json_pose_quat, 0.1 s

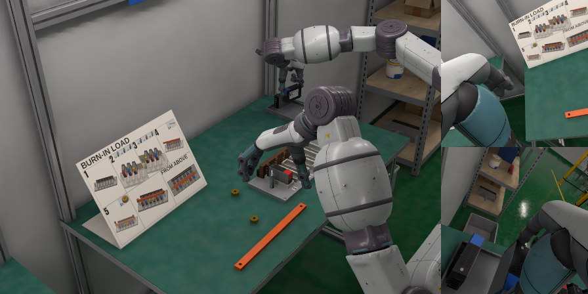R 792 -610 120, -2 -6 -100, -53 -84 6, 58, tips 21 6 154, 22 113 156, 9 56 79. L 566 438 417, 0 0 -100, -100 0 0, 119, tips 21 14 152, 30 -130 154, 6 -130 154. Base. Camera 289 1453 1176, 32 -78 -54, -93 -36 -3
{"right": {"position": [0.792, -0.610, 0.120], "rotation": [0.032, 0.960, -0.278, -0.003], "gripper": 0.058, "thumb": [0.021, 0.006, 0.154], "index": [0.022, 0.113, 0.156], "middle": [0.009, 0.056, 0.079]}, "left": {"position": [0.566, 0.438, 0.417], "rotation": [0.001, 0.707, -0.707, 0.000], "gripper": 0.119, "thumb": [0.021, 0.014, 0.152], "index": [0.030, -0.130, 0.154], "middle": [0.006, -0.130, 0.154]}, "base": [0.000, 0.000, 0.000]}

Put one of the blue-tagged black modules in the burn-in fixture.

{"right": {"position": [0.793, -0.609, 0.132], "rotation": [0.032, 0.960, -0.278, -0.004], "gripper": 0.043, "thumb": [0.022, 0.023, 0.154], "index": [0.023, 0.099, 0.157]}, "left": {"position": [0.566, 0.438, 0.418]}}
